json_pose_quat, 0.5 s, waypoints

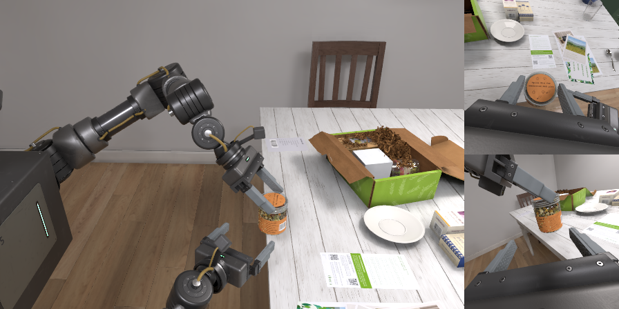R 589 77 87, 49 87 -9, 87 -49 0, 106. L 647 135 155, 70 -23 -67, -31 -95 0, 65. Camera 588 -562 665, -4 87 -50, 100 4 -1
{"right": {"position": [0.589, 0.077, 0.087], "rotation": [0.341, -0.638, -0.372, -0.581], "gripper": 0.106}, "left": {"position": [0.647, 0.135, 0.155], "rotation": [0.062, 0.904, -0.145, 0.398], "gripper": 0.065}}

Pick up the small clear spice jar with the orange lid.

{"right": {"rotation": [0.340, -0.637, -0.372, -0.583], "gripper": 0.105}, "left": {"position": [0.587, 0.077, 0.156], "rotation": [0.080, 0.899, -0.183, 0.390], "gripper": 0.055}}
